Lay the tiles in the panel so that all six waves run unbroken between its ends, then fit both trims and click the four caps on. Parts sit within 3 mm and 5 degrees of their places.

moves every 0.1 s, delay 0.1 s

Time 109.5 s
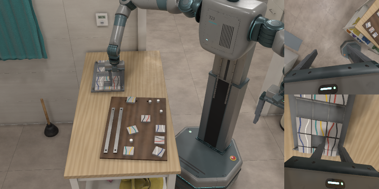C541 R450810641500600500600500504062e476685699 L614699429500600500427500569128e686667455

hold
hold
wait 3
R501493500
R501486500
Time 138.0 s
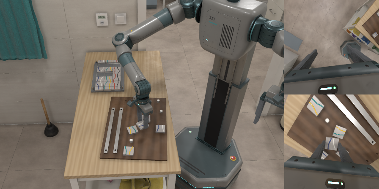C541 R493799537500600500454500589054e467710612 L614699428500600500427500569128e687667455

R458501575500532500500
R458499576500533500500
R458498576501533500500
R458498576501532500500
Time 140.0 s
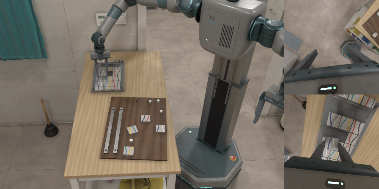C541 R424799662500600500599500515054e477679703 L614699429500600500427500569128e686667455

R489515522500510501500
R495511510
R498507504
hold
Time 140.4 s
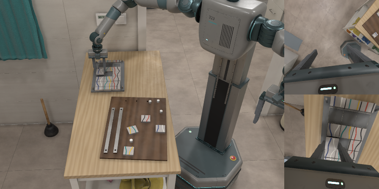C541 R420804670500600500600500503054e477681702 L614699429500600500427500569128e686667455

hold
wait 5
R502498498
hold
hold
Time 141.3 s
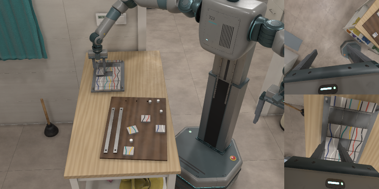C541 R420805670500600500600500503054e477682702 L614699429500600500427500569128e686667455

hold
hold
R501502499
R501506498
R502510499
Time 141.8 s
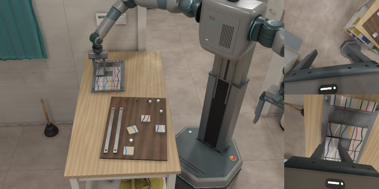C541 R420805669500600500600500503054e477682702 L614699429500600500427500569128e686667455

R502511500
R502509501e496504493
R501506500e497502494
R500502500500500500500
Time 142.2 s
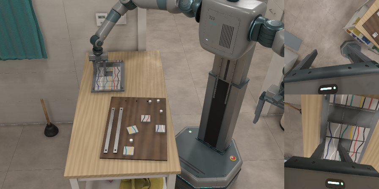C541 R420809669500600500600500503054e476684700 L614699429500600500427500569128e686667455

R501500500500500500514
R501500500500500500508
hold
hold
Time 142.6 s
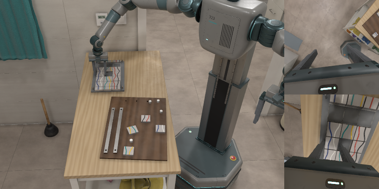C541 R420809669500600500600500503062e476684699 L614699429500600500427500569128e686667455

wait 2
R501492501
R502486500500500500504
R503478495
R505475487
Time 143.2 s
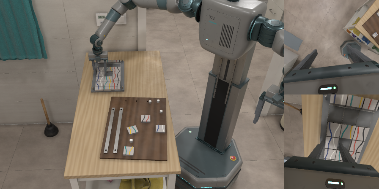C541 R420807669500600500600500503066e476683700 L614699429500600500427500569128e686667455

R510478470
R516484454500501500500
R522491436
R524495426500501500500
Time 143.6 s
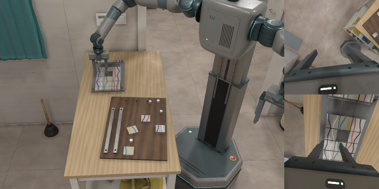C541 R424800658500600500600500503066e476680701 L614699429500600500427500569128e686667455

R527498421500501500500
R528499420500502500500
R529500421
R529500422
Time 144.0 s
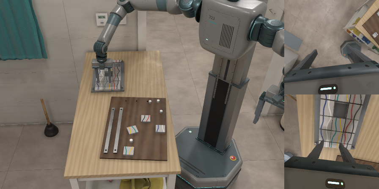C541 R432800631500600500600500501066e472686693 L614699428500600500427500569128e686667455

R529501422500501500500e484525453
R528503421e484525447
R526502421500502500500
R526500422
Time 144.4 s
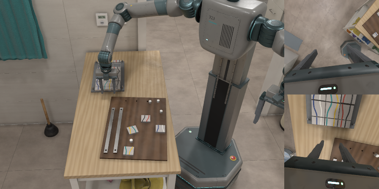C541 R441801604500600500600500500066e467695679 L614699429500600500427500569128e686667455

R527497423
R528496424499501500500
R528497423
R529500423500502500500
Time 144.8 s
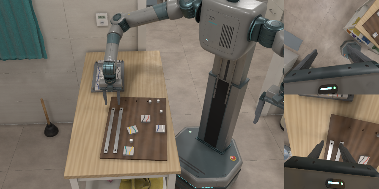C541 R450800577500600500600500498066e463703659 L614699428500600500427500569128e686667455

R529501423
R528500423e508515425
R528500421499501500500e512511423
R527499419
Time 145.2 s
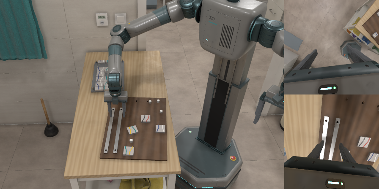C541 R459801550500600501600500497066e464709635 L614699428500600500427500569128e686667455

R527497420499502501500
R527495421
R525495423
R523498426499501500500
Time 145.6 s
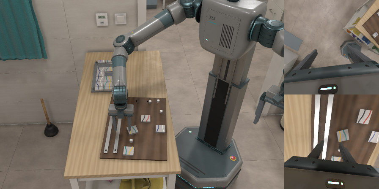C541 R466800526500600501600500495066e470712608 L614699428500600500427500569128e687667455

R520499436
R517502449
R512504467499501501500
R506506483
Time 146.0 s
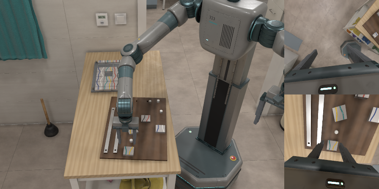C541 R474801500501600501600499494066e481712585 L614699428500600500427500569128e687667455

R502506494
hold
hold
R500500501
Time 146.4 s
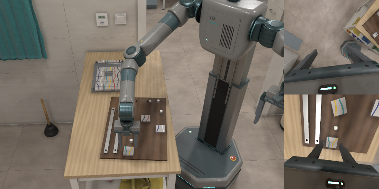C541 R475803497500600500600500493066e485712579 L614699428500600500427500569128e687667455

hold
hold
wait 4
R500499503
hold
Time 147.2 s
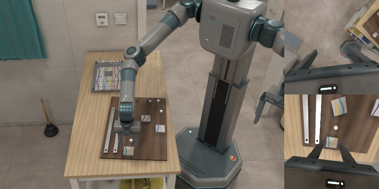C541 R475803497500600500600500493066e485712579 L614699428500600500427500569128e687667455

hold
hold
hold
R500503502
R501508502
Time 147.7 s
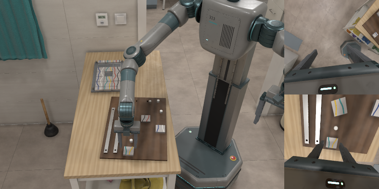C541 R475803497500600500600500493066e485713580 L614699428500600500427500569128e687667455

R501513502
R502515501
R501513501
R501511502
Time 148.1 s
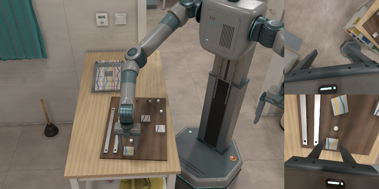C541 R475807497500600500600500493066e487714579 L614699428500600500427500569128e687667455

R500506503
R500503503
hold
hold
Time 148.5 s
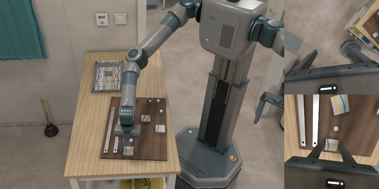C541 R475810498500600500600500493066e488716578 L614699428500600500427500569128e687667455

R500499501500500500480
hold
hold
hold
hold
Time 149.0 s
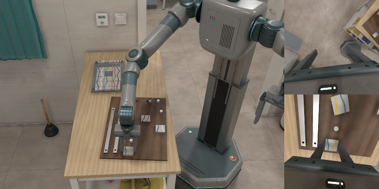C541 R475810498500600500600500493054e488716578 L614699428500600500427500569128e687667455

hold
R501493502
R501485503
R499474509
R496468518
R492472536500499500500
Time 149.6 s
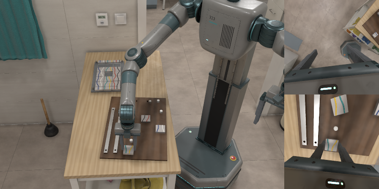C541 R475806498500600500600500493054e486714580 L614699428500600500427500569128e687667455

R488481554
R484492573
R480498584501499499500
R479499589501498499500
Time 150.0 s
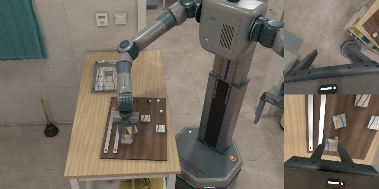C541 R472799513499600499600501494054e474712597 L614699428500600500427500569128e687667455

R479498589
R480497589
R480498590501499499500
R481498590501498499500
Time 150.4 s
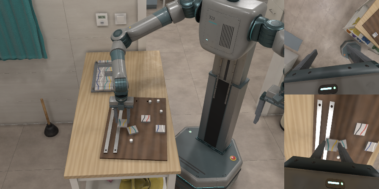C541 R465798543499600500600501496054e465710626 L614699428500600500427500569128e687667455

R482498590
R482498588500498499500
R480499587
R480500586
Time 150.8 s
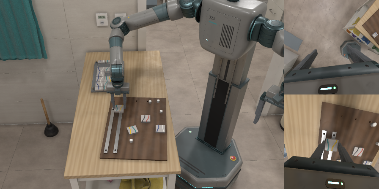C541 R459798573500600500600500498054e463704654 L614699428500600500427500569128e687667455

R480501587500499500500
R480500587500498500500
R480499587
R479497587
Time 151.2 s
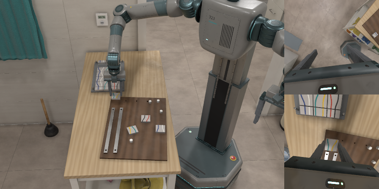C541 R452798602500600500600500499054e467695679 L614699428500600500427500569128e687667455

R478496588501499500500
R477496588501498500500
R478498587
R479499587
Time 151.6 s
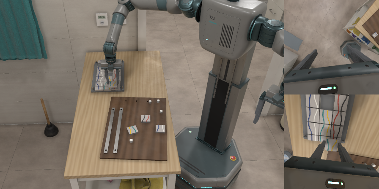C541 R446798628500600500600500501054e474683697 L614699429500600500427500569128e686667455

R480499585500499500500
R483502575
R486506561500499501500
R491511541
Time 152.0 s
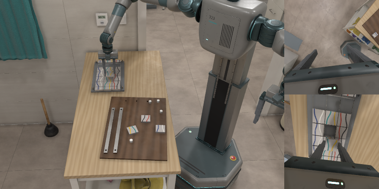C541 R439798658500600500600500503054e481673708 L614699429500600500427500569128e686667455

R494513524
R497512511
R499508504
hold
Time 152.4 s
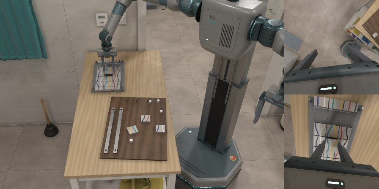C541 R436802671500600500600500503054e481673708 L614699429500600500427500569128e686667455

hold
R501499500
hold
hold
hold
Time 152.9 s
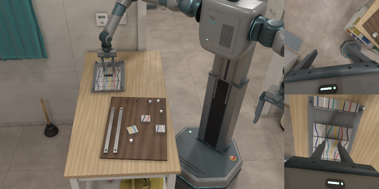C541 R435804672500600500600500503054e481674708 L614699429500600500427500569128e686667455

R501499500
R502499499
R502499498
hold
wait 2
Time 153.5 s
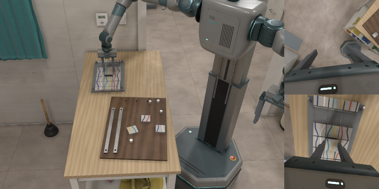C541 R435804671500600500600500503054e481674708 L614699429500600500427500569128e686667455

hold
R500502500
R500505500
R500509500
R499510500
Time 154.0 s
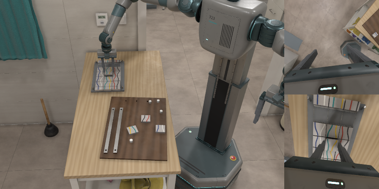C541 R435805671500600500600500503054e481675708 L614699429500600500427500569128e686667455

R499509500
R500506499500499500500
hold
R500500500500500500514
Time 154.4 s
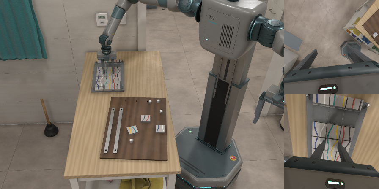C541 R435808671500600500600500504054e480677706 L614699429500600500427500569128e686667455

R500499501500500500503
hold
hold
R501499500
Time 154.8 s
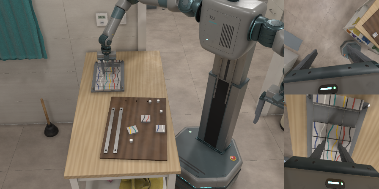C541 R435808671500600500600500504057e480677706 L614699429500600500427500569128e686667455

hold
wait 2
R501493501
R501487499500500500509
R504480494
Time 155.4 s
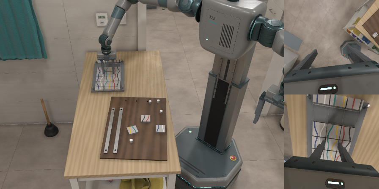C541 R435808671500600500600500504057e480677706 L614699429500600500427500569128e686667455

R510478484
R521482467500501500500
R531488450
R539495435
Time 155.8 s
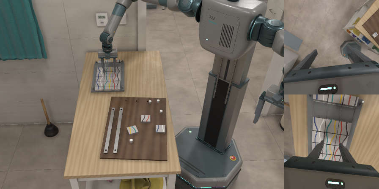C541 R437802666500600500600500504066e481674708 L614699429500600500427500569128e686667455

R542499427500501500500
R542500423e484527474
R542500423e481530466
R544498425500501500500e481529464
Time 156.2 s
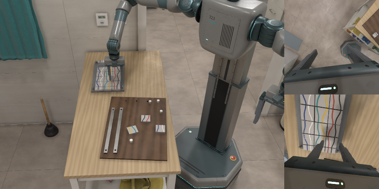C541 R452801639500600500600500502066e477680703 L614699428500600500427500569128e686667455

R546497427
R547498428499502500500
R546501426
R546502424
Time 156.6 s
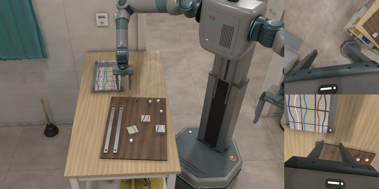C541 R467800614500600500600500501066e471690690 L614699428500600500427500569128e686667455

R546501423500501499500e486540432
R545500423e489537428
R545499425500501500500
R546498427500501500500
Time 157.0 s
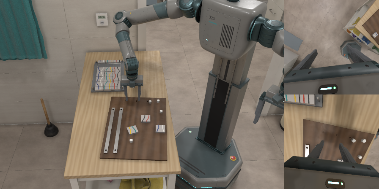C541 R482801587500600500600500499066e466704669 L614699428500600500427500569128e686667455

R545497430
R539497439
R531499452499501500500
R520503469
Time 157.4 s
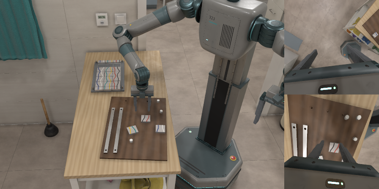C541 R496801563500600501600500499066e466715644 L614699428500600500427500569128e686667455

R512506484
R505505495
R501504500
hold
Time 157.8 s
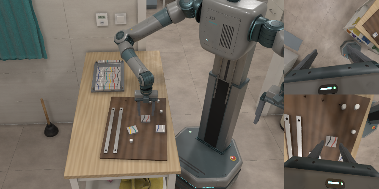C541 R500802557500600500600500498066e468719635 L614699428500600500427500569128e686667455

hold
hold
R500499501
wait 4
R500499502
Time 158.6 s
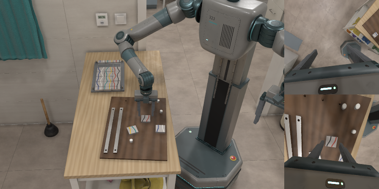C541 R500803557500600500600500498066e468719635 L614699428500600500427500569128e686667455

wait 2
R499505501
R499511501
R499516501e503504496
R499517501
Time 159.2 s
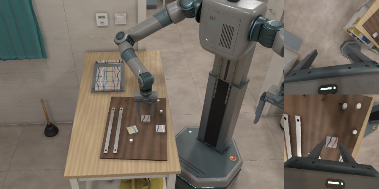C541 R499805557500600500600500498066e469720635 L614699428500600500427500569128e686667455

R499515501
R500513501
R500508501
hold
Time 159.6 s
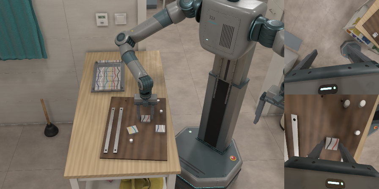C541 R499810557500600500600500498066e470721635 L614699428500600500427500569128e686667455

hold
hold
R500500501500500500480
hold
hold
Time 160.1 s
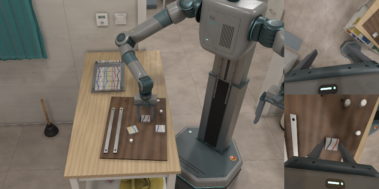C541 R499811557500600500600500498054e470722635 L614699428500600500427500569128e687667455

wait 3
R501494501
R500487502500501500500
R498476508500504500500
R494469518500509500500
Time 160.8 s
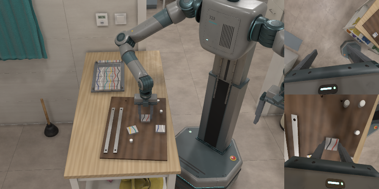C541 R499809557500600500600500497054e470721635 L614699428500600500427500569128e686667455

R489471535500520500500
R483478551500530500500
R477488565500539500500
R472495573500544500500
